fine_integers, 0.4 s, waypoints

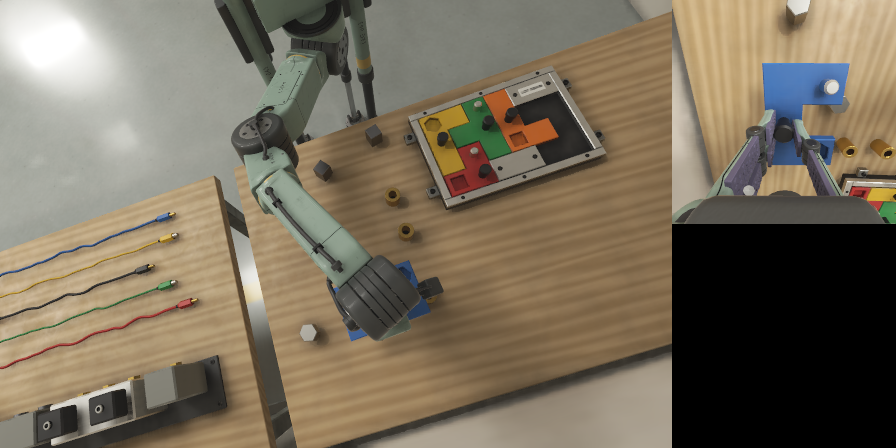R 831 -115 118, 1 0 -100, -100 6 -1, 21. Base. Camera 875 -111 769, -33 -3 -94, 38 91 -16
83120,-11487,11821,-21462,22885,-67,2074,0,0,0

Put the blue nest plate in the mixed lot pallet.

77268,2481,11736,-25652,18161,57,0,2,-2,0
